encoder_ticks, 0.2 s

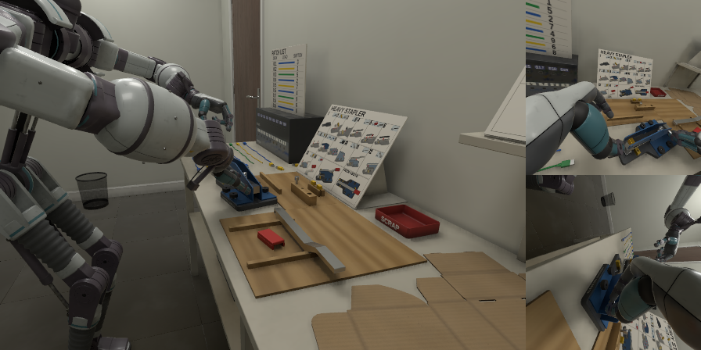R joints 94 74 -99 117 127 -22 -125, 606 -231 63, 67 27 -69, -37 93 1, 0, tips 23 44 153, 24 73 154, 9 55 84. L joints 92 69 -90 142 21 -47 121, 544 82 192, 11 -69 -71, -99 -16 0, 34, tips 21 -20 153, 21 -95 154, 9 -55 93. Torso joints 470. Camera 534 -1143 385, 14 95 -30, 99 -14 0
3117,2894,918,3376,3492,1801,622,0,23,44,153,24,73,154,9,55,84,3095,2831,1021,3665,2289,1512,3430,34,21,-20,153,21,-95,154,9,-55,93,470

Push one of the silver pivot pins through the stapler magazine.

3116,2891,918,3375,3490,1805,623,0,23,43,153,24,74,154,9,55,84,3095,2831,1021,3664,2289,1513,3429,35,21,-20,153,21,-96,154,9,-55,93,470
